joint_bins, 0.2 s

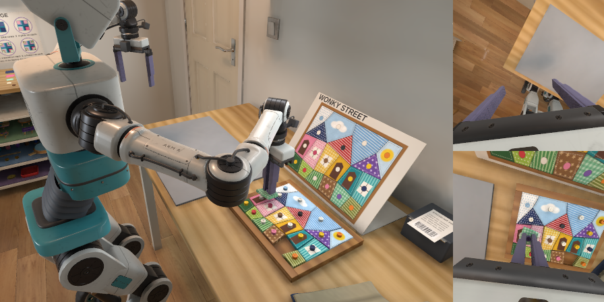R joints 71 63 -68 98 -98 96 36, 463 -367 856, 0 0 -100, -6 -100 0, 13. L joints 116 66 -84 122 -64 109 -89, 332 280 1045, 0 0 -100, 50 -87 0, 128. Torso joints 306. Base. Camera -94 -908 1451, 50 69 -52, 81 -59 0

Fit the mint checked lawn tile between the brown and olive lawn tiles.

125 138 130 131 130 127 151 0 128 128 128 128 128 128 128 255 128 128 128 128
